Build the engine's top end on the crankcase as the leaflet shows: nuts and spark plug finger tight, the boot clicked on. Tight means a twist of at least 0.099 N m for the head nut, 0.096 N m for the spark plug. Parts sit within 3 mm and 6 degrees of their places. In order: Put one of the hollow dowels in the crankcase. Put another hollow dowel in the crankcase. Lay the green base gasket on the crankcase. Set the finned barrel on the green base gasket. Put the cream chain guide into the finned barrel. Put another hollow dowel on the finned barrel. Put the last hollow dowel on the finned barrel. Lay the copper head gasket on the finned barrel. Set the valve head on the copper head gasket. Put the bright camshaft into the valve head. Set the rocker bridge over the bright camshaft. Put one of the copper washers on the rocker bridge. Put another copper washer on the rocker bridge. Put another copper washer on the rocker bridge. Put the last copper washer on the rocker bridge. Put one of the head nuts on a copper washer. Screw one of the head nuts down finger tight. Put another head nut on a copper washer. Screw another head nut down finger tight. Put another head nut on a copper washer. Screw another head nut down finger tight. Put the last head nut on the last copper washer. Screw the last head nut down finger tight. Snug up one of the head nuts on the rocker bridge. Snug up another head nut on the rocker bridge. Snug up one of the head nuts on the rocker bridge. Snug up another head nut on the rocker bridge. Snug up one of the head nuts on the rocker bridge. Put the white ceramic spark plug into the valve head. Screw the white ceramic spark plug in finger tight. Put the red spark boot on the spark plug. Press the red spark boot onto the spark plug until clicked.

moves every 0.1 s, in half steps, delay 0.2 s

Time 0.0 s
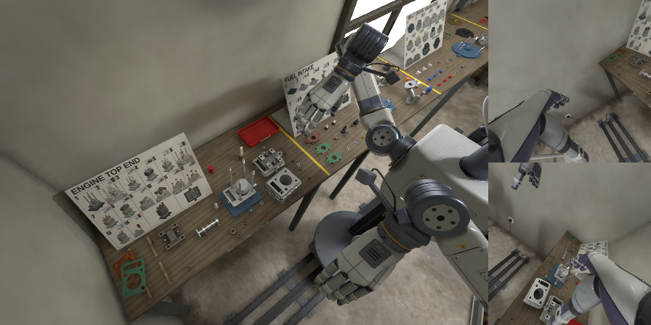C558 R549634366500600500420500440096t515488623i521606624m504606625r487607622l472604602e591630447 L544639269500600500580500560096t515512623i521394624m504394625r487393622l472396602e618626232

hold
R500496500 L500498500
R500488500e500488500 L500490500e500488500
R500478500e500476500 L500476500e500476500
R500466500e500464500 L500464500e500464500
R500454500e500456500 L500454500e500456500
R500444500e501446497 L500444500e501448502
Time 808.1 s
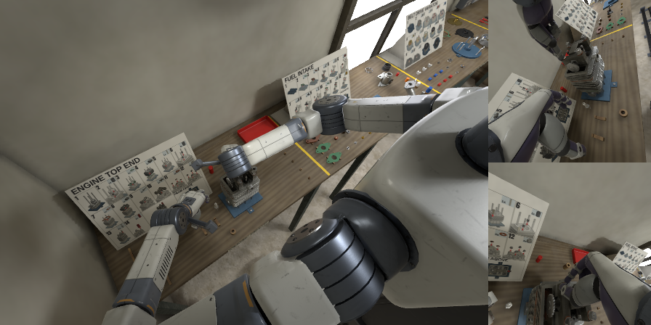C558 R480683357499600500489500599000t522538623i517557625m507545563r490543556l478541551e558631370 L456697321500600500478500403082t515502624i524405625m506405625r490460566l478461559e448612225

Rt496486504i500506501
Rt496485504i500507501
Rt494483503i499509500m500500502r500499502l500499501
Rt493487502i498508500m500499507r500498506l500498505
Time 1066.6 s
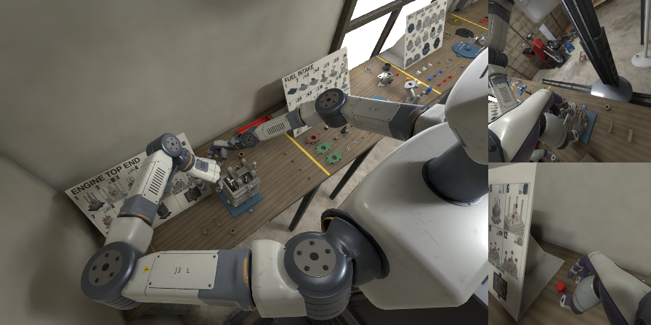C558 R461723389458579455427500568021t515522624i515571625m507544574r490540566l479539560e565639385 L466682337500600500400500505014t516474624i521433626m506457574r491460566l478460560e438621263

R493516493t500510498i501490498m500500498r500500498l500500498
R492518491t499496501i499504501m500500501r500500501l500500501
R489520491
R489520491
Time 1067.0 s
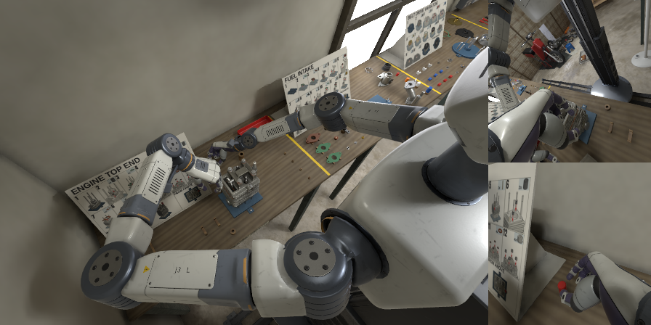C558 R460725389458579455427500568011t515528623i515565625m507543574r490540565l479540559e565642383 L466682337500600500400500505014t516474624i521433626m506457574r491460566l478460560e438621263

R490518493
R494516497i500501500
R496512496
R500510497
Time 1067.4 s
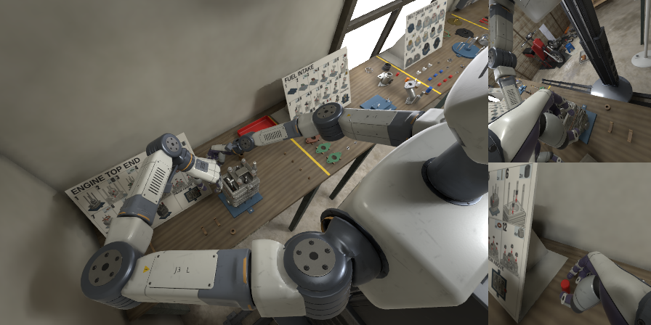C558 R458729387458579455427500568016t514525624i515568625m507544574r490540566l479539559e564648377 L466682337500600500400500505014t516474624i521433626m506457574r491460566l478460560e438621263

hold
R500504500
hold
R499500499
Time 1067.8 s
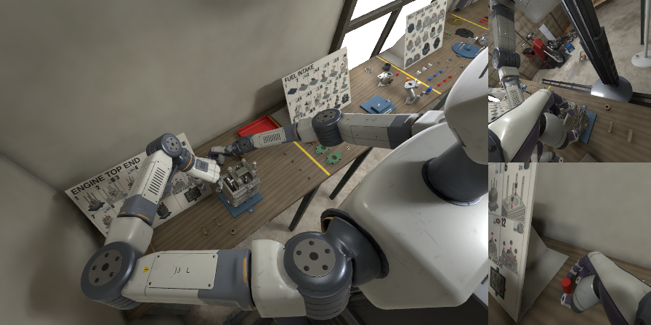C558 R457731387458579455427500568017t514525624i515569625m507544574r490540566l479539560e563650374 L466682337500600500400500505014t516474624i521433626m506457574r491460566l478460560e438621263

hold
hold
hold
hold
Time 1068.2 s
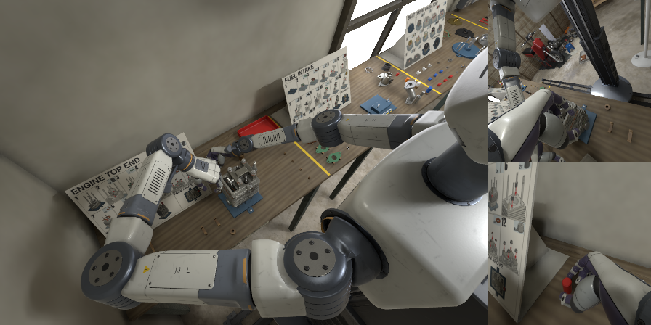C558 R457731386458579455427500568017t514525624i515569625m507544574r490540566l479539560e563650374 L466682337500600500400500505014t516474624i521433626m506457574r491460566l478460560e438621263

R497500500t501505500i500496500
hold
R497502500i500495500
Rt500504500i500495500
Ri501495500
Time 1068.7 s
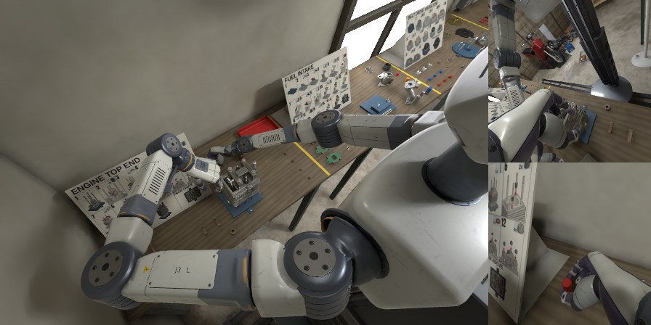C558 R457731386458579455427500568011t515529624i515566625m507544574r490540566l479539560e563651373 L466682337500600500400500505014t516474624i521433626m506457574r491460566l478460560e438621263

Rt500504500i501495500
Rt500502499i500497499
Rt501507498i501494498m500500497r500500497l500500498
hold
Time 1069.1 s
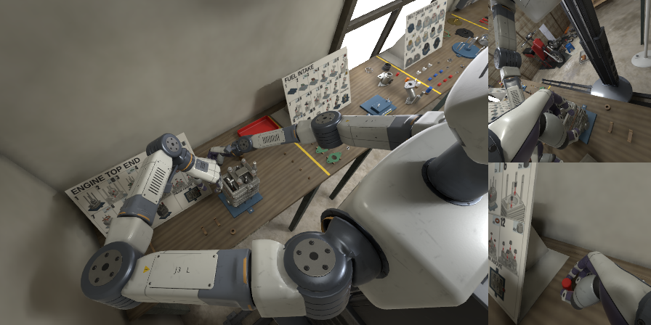C558 R457731387458579455427500568008t515530625i516562626m507544574r490540566l479539560e562651373 L466682337500600500400500505014t516474624i521433626m506457574r491460566l478460560e438621263

Rt501508498i501493498m500500497r500500497l501500497
Rm500500497r500500497
Rm500500497l501500498
Rm500500497r500500497l500500498
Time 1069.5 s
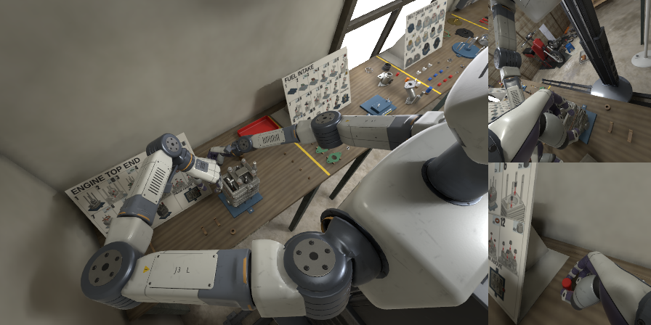C558 R457731387458579455427500568007t515531624i516562625m507544571r490540563l479539557e562651373 L466682337500600500400500505014t516474624i521433626m506457574r491460566l478460560e438621263

hold
Rm500500497r500501498l500500498
R499496499
R499490499
R497484500m500500498r500501499l500501499
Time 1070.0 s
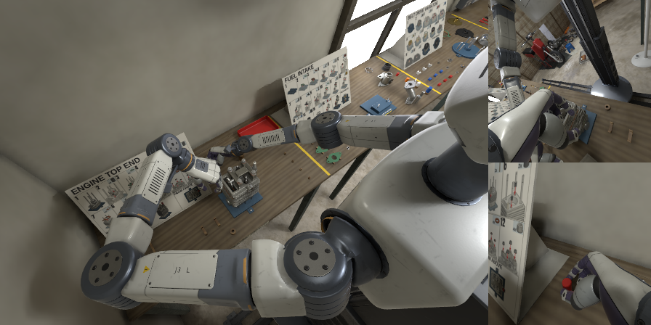C558 R457731387458579455427500568007t515531624i515562625m507544567r490540559l479540554e562651373 L466682337500600500400500505014t516474624i521433626m506457574r491460566l478460560e438621263

R499480501
R500474500
R503468500500498500500
R508464500
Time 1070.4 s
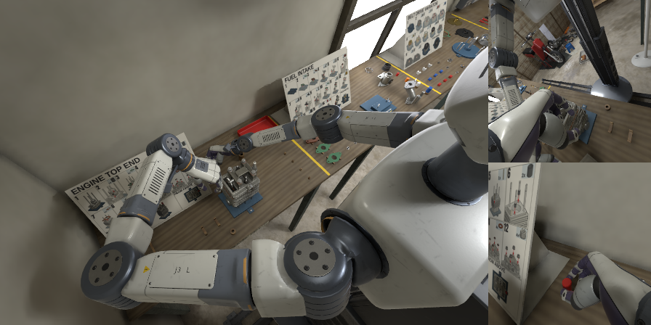C558 R456728386458579455427500568007t515531624i515562625m507544564r490542558l479540553e562648376 L466682337500600500400500505014t516474624i521433626m506457574r491460566l478460560e438621263

R513460502500494500500
R520460506499492499500 L499500501500496500500
R525458509499490499500e536472543 L498500504500492500500
R528454509499488499500e546480542 L498498504500486500500
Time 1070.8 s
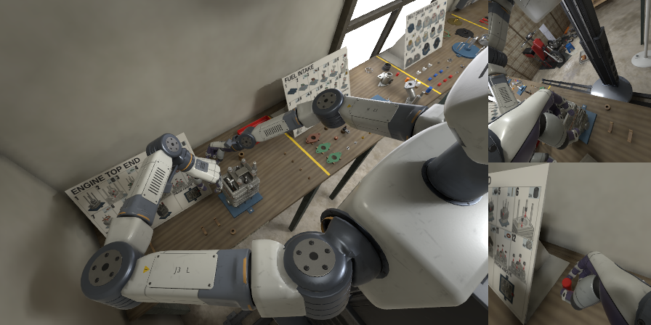C558 R458721387459579455425499566007t515531624i515562625m507544564r490542558l479541553e563638383 L466682337500600500400500505014t516474624i521433626m506457574r491460566l478460560e438621263

R531452512500486500500e554488542 L497500506500484500500
R534446515499484501500e557490539 L496500507500484500500
R536442515499482501500 L497500508500484500500
R538440514499482501500 L497498508500484500500
